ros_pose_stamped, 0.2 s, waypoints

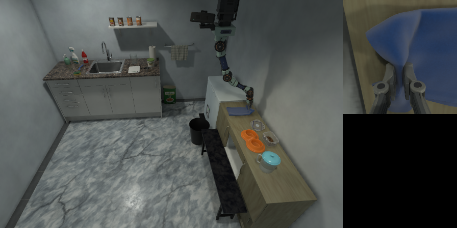R -416 165 50, -20 7 -98, 98 2 -20, 9. Base. Camera 598 1837 1395, -4 -77 -64, -100 6 -1
pose: {position: {x: -0.4165, y: 0.1649, z: 0.0501}, orientation: {x: -0.699, y: -0.707, z: 0.046, w: 0.098}}
gripper: {position: 0.0088}
base: {forward: 0.0000, left: 0.0000, turn_left: 0.000}

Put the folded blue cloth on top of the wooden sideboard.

pose: {position: {x: -0.4179, y: 0.1658, z: 0.0497}, orientation: {x: -0.699, y: -0.706, z: 0.048, w: 0.101}}
gripper: {position: 0.0051}
base: {forward: 0.0001, left: 0.0000, turn_left: 0.000}
